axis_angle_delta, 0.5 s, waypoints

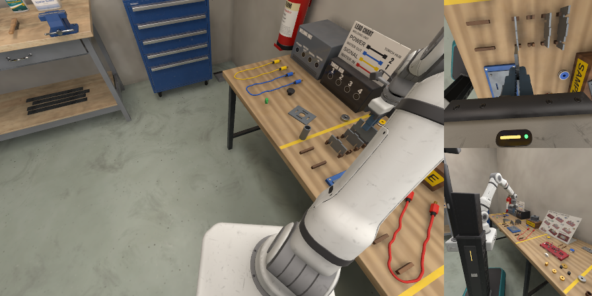R 496 -323 201, 1 -1 -100, 45 -89 1, 5. Base. Head 4 54. Camera -3 155 712, 59 4 -81, 6 -100 0

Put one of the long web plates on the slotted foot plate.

position: -15.3 2.7 -0.1; rotation: 0.25 0.96 0.16 0.4; gripper: 0.0
